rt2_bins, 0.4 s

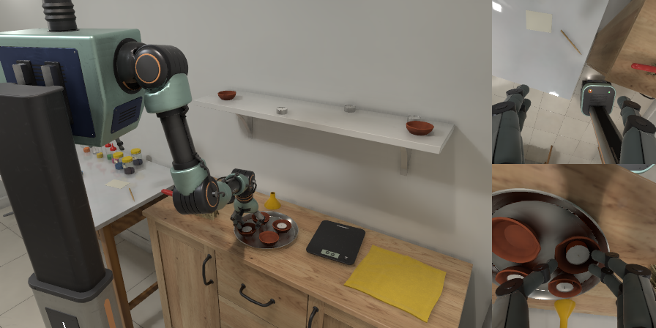R 420 -317 46, 27 2 -96, -5 100 0, 48, tips 0 -33 145, 12 34 146, -12 29 147. L 482 335 273, 0 0 -100, 0 -100 0, 126, tips 0 75 145, 12 -74 147, -12 -74 147. Base. Camera -648 -700 834, 85 31 -43, 33 -94 -2

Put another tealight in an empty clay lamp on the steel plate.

0 128 128 131 128 128 128 173 128 129 128 128 125 128 128 129 128 128 128 128 128 128 128 0 128 128 128 128 128 128 128 128 128 128 128 128
